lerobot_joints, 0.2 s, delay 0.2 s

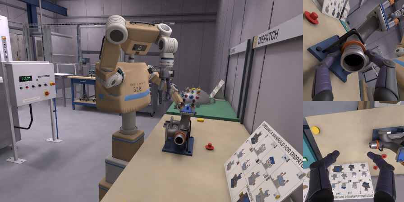R joints 151 29 -136 97 -78 48 51, 376 -319 353, -1 0 -100, 0 100 0, 73, tips 0 -45 146, 0 44 147. L joints 43 48 -88 83 8 49 -159, 384 119 108, 16 -99 0, -49 -7 87, 62, tips 0 40 146, 0 -39 147. Torso joints 562. Base. Camera 640 -1095 523, -38 90 -22, 92 40 4
{"right_j1.pos": 150.8, "right_j2.pos": 29.3, "right_j3.pos": -135.7, "right_j4.pos": 96.5, "right_j5.pos": -77.5, "right_j6.pos": 48.3, "right_j7.pos": 51.2, "right_grip.pos": 58, "right_thumb_x.pos": 0.0, "right_thumb_y.pos": -45.0, "right_thumb_z.pos": 146.5, "right_index_x.pos": 0.0, "right_index_y.pos": 44.3, "right_index_z.pos": 146.9, "left_j1.pos": 43.3, "left_j2.pos": 48.3, "left_j3.pos": -87.7, "left_j4.pos": 82.9, "left_j5.pos": 7.8, "left_j6.pos": 49.0, "left_j7.pos": -159.3, "left_grip.pos": 49, "left_thumb_x.pos": 0.0, "left_thumb_y.pos": 39.7, "left_thumb_z.pos": 146.5, "left_index_x.pos": 0.0, "left_index_y.pos": -39.2, "left_index_z.pos": 147.1, "t1.pos": 562.4, "forward.pos": 0.0, "left.pos": 0.0, "turn_left.pos": 0.0}

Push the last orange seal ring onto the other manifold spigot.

{"right_j1.pos": 150.8, "right_j2.pos": 29.3, "right_j3.pos": -135.7, "right_j4.pos": 96.5, "right_j5.pos": -77.5, "right_j6.pos": 48.3, "right_j7.pos": 51.2, "right_grip.pos": 58, "right_thumb_x.pos": 0.0, "right_thumb_y.pos": -45.6, "right_thumb_z.pos": 146.5, "right_index_x.pos": 0.0, "right_index_y.pos": 44.0, "right_index_z.pos": 146.9, "left_j1.pos": 43.4, "left_j2.pos": 48.3, "left_j3.pos": -87.7, "left_j4.pos": 82.9, "left_j5.pos": 7.8, "left_j6.pos": 49.0, "left_j7.pos": -159.3, "left_grip.pos": 57, "left_thumb_x.pos": 0.0, "left_thumb_y.pos": 45.0, "left_thumb_z.pos": 146.5, "left_index_x.pos": 0.0, "left_index_y.pos": -44.6, "left_index_z.pos": 147.1, "t1.pos": 562.4, "forward.pos": 0.0, "left.pos": 0.1, "turn_left.pos": 0.0}
